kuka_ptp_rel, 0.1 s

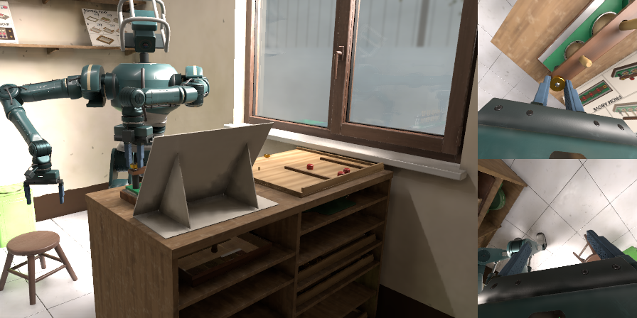R joints 47 82 -91 117 -118 55 -136, 281 -381 683, 0 0 -100, 0 -100 0, 110. L joints 89 -3 -87 40 -93 91 -158, 592 2 909, 0 -1 -100, 36 93 -1, 27. Torso joints 337. Base. Camera 1866 144 1244, -96 14 -25, 15 99 2

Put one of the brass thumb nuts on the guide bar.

R: PTP_REL {A1 -0.01, A2 0.04, A3 -0.01, A4 0.01, A5 0.00, A6 -0.05, A7 -0.02}
L: PTP_REL {A1 0.11, A2 -0.08, A3 0.04, A4 0.02, A5 0.03, A6 0.08, A7 -0.06}
L: GRIP(42.3)
